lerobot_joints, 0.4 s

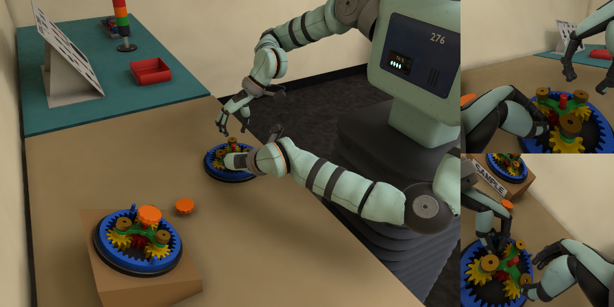R joints 22 58 -33 134 60 -107 102, 395 -247 88, 1 0 -100, 99 -16 1, 35, tips 12 16 104, 18 63 105, 3 64 105. L joints 47 10 -58 79 57 -44 64, 427 -177 31, -30 -61 -73, -90 43 0, 0, tips 13 -30 105, 13 -48 106, 5 -36 62. Torso joints 331. Base. Camera 765 490 620, -35 -72 -60, -90 44 0
{"right_j1.pos": 22.3, "right_j2.pos": 57.8, "right_j3.pos": -33.5, "right_j4.pos": 133.8, "right_j5.pos": 59.9, "right_j6.pos": -107.5, "right_j7.pos": 101.9, "right_grip.pos": 44, "right_thumb_x.pos": 12.5, "right_thumb_y.pos": 15.5, "right_thumb_z.pos": 104.4, "right_index_x.pos": 17.9, "right_index_y.pos": 62.9, "right_index_z.pos": 105.2, "right_middle_x.pos": 3.4, "right_middle_y.pos": 63.6, "right_middle_z.pos": 105.0, "left_j1.pos": 47.2, "left_j2.pos": 9.9, "left_j3.pos": -58.5, "left_j4.pos": 78.6, "left_j5.pos": 57.2, "left_j6.pos": -43.5, "left_j7.pos": 64.5, "left_grip.pos": 0, "left_thumb_x.pos": 12.6, "left_thumb_y.pos": -30.1, "left_thumb_z.pos": 104.5, "left_index_x.pos": 13.4, "left_index_y.pos": -48.2, "left_index_z.pos": 105.7, "left_middle_x.pos": 5.4, "left_middle_y.pos": -36.2, "left_middle_z.pos": 62.3, "t1.pos": 331.2, "forward.pos": 0.0, "left.pos": 0.0, "turn_left.pos": 0.0}

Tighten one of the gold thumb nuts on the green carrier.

{"right_j1.pos": 22.3, "right_j2.pos": 57.8, "right_j3.pos": -33.5, "right_j4.pos": 133.8, "right_j5.pos": 59.8, "right_j6.pos": -107.5, "right_j7.pos": 101.9, "right_grip.pos": 44, "right_thumb_x.pos": 12.7, "right_thumb_y.pos": 15.8, "right_thumb_z.pos": 104.4, "right_index_x.pos": 18.7, "right_index_y.pos": 62.5, "right_index_z.pos": 105.3, "right_middle_x.pos": 3.4, "right_middle_y.pos": 63.6, "right_middle_z.pos": 105.1, "left_j1.pos": 46.6, "left_j2.pos": 9.5, "left_j3.pos": -59.0, "left_j4.pos": 76.9, "left_j5.pos": 57.1, "left_j6.pos": -41.6, "left_j7.pos": 62.7, "left_grip.pos": 0, "left_thumb_x.pos": 12.7, "left_thumb_y.pos": -29.9, "left_thumb_z.pos": 104.8, "left_index_x.pos": 13.4, "left_index_y.pos": -48.9, "left_index_z.pos": 105.2, "left_middle_x.pos": 6.1, "left_middle_y.pos": -36.7, "left_middle_z.pos": 62.9, "t1.pos": 331.2, "forward.pos": -0.1, "left.pos": 0.1, "turn_left.pos": 0.0}
